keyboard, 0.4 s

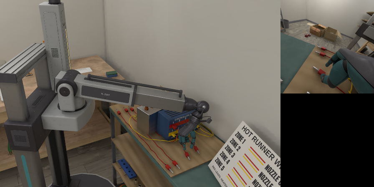R 268 971 1174, 11 95 -29, -93 0 -36, 11, tips 15 26 122, 15 68 123, 6 36 86, -8 31 78, -18 32 70. Base. Camera 1884, 1 48 88, 100 -1 0

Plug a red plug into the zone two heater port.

> a1 f10 s2 e8
